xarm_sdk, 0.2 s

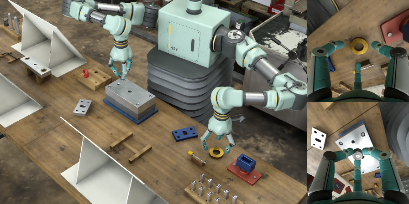R 340 -161 151, 0 -1 -100, -38 92 -1, 23, tips 0 -20 146, 18 9 145, -17 9 146. L 394 352 51, 0 0 -100, 15 99 0, 76, tips 0 46 146, 40 -23 147, -40 -23 147. Camera 1532 830 1243, -64 -44 -63, -57 82 1
right.set_servo_cartesian([340.2, -160.8, 150.6, -179.6, -0.4, -157.4])
right.set_gripper_position(139)
right.move_thumb(0.0, -20.1, 146.0)
right.move_index(17.6, 9.3, 145.4)
right.move_middle(-16.9, 8.5, 145.7)
left.set_servo_cartesian([394.3, 351.8, 51.0, -180.0, 0.0, 171.2])
left.set_gripper_position(454)
left.move_thumb(0.0, 45.7, 146.5)
left.move_index(40.0, -22.8, 146.9)
left.move_middle(-39.9, -23.0, 146.8)

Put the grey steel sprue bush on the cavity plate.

right.set_servo_cartesian([349.9, -129.1, 145.5, -179.8, 0.2, -155.4])
right.set_gripper_position(53)
right.move_thumb(-1.0, -12.3, 142.5)
right.move_index(12.9, 4.7, 143.1)
right.move_middle(-10.8, 3.1, 142.6)
left.set_servo_cartesian([394.3, 351.9, 51.1, -180.0, 0.0, 171.2])
left.set_gripper_position(455)
left.move_thumb(0.0, 45.9, 146.5)
left.move_index(40.2, -23.1, 147.0)
left.move_middle(-40.4, -22.8, 146.8)
